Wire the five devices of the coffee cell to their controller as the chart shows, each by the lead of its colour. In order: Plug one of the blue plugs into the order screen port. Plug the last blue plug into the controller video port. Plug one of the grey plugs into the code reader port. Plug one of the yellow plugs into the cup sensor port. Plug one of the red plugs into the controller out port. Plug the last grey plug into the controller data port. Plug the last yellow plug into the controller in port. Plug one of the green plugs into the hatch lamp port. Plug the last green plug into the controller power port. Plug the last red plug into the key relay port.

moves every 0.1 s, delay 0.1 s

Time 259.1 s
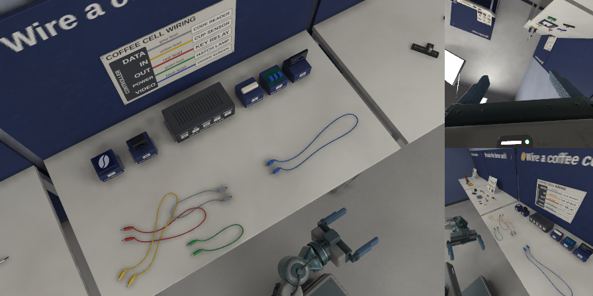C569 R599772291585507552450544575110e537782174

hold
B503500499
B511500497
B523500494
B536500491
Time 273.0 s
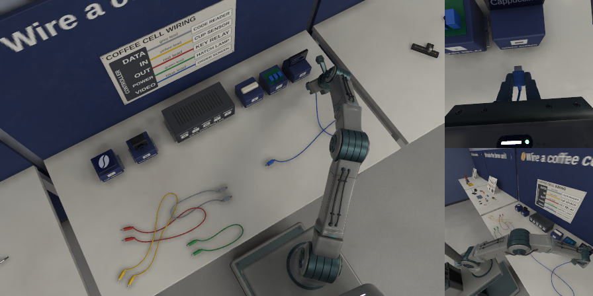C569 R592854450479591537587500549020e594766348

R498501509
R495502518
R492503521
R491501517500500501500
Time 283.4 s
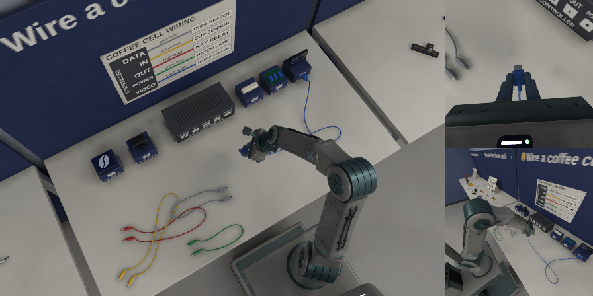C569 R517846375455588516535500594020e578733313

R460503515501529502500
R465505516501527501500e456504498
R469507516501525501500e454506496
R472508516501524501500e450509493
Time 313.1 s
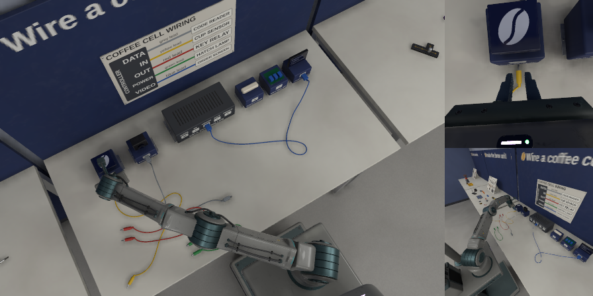C569 R397855348479591536587500550018e489791290

hold
hold
hold
R499500501
R499500503
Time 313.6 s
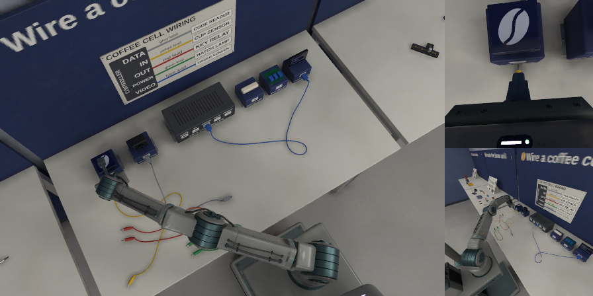C569 R397855348479591536587500550000e489791290

R497500506501500500500
R495500510503500501500
R494501510
R496500507501500501500
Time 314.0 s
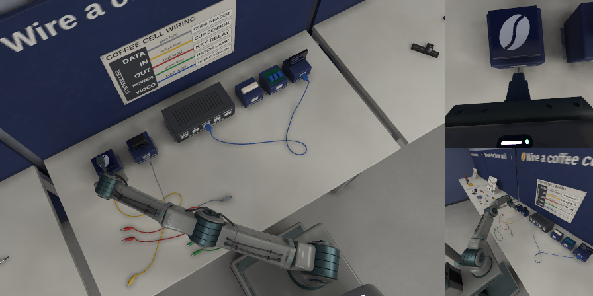C569 R395855351479590539587499550000e489796293

R498500504
hold
hold
R502492496
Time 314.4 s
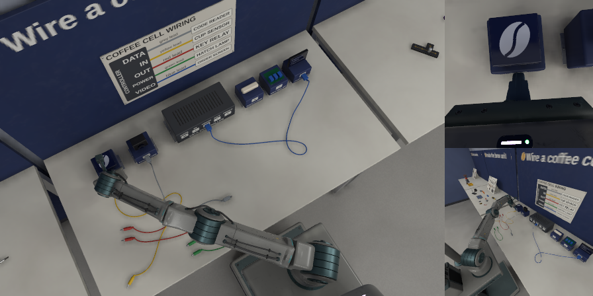C569 R395855352478590539587500550000e488798294

R505485492501500501500
R507481486505501503500
R508485484508502505523
R506495487507501505500
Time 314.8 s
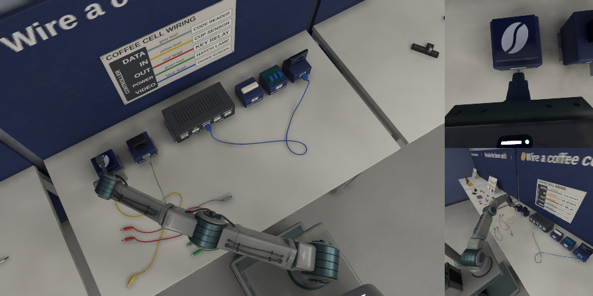C569 R397849347475586544587500549000e490784284

R504504493504501503500
R502507499502501501500
hold
hold
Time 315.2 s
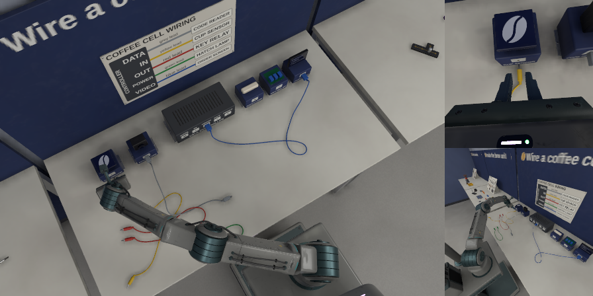C569 R398851345473584548588501548023e491781279

hold
hold
hold
R498512503500500499500
R496523506
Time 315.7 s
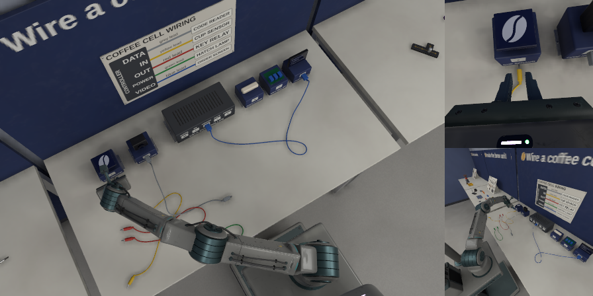C569 R398851345473584548588500548023e490783279

R497528506
R499521502
R501515500
R500510500
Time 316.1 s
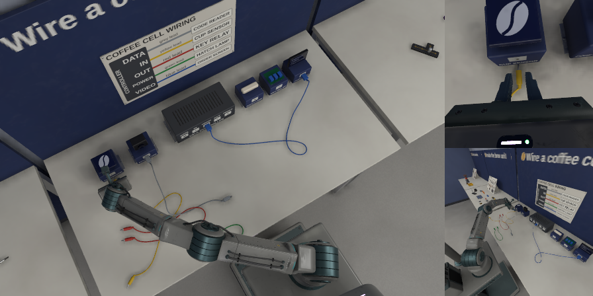C569 R397862347474584548588500548023e488788281

R500505500
R500502500
hold
R500500500500500500477
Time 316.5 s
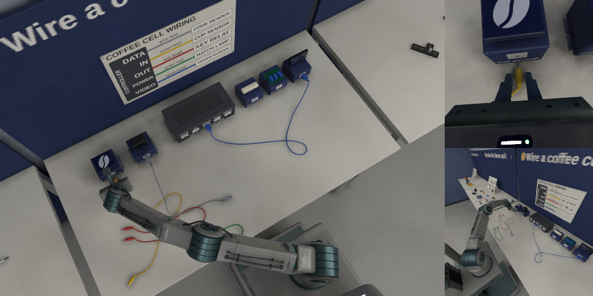C569 R397863347474584548588500548023e488789281

hold
hold
hold
hold
hold
